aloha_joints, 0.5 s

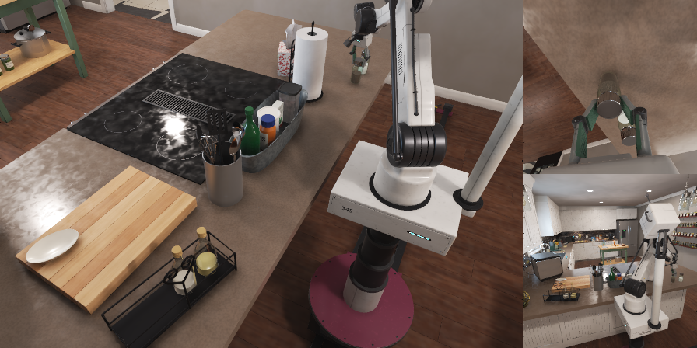R joints 151 46 123 -7 83 -137, -683 -360 1024, -17 4 -98, -24 -97 0, 38. Torso joints 405. Camera 997 7 1882, -64 -34 -69, -47 88 0
[2.637, 0.796, 2.144, -0.123, 1.444, -2.384, 0.30, 0.405]

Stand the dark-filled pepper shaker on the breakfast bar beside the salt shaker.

[2.637, 0.812, 2.163, -0.123, 1.444, -2.384, 0.20, 0.405]
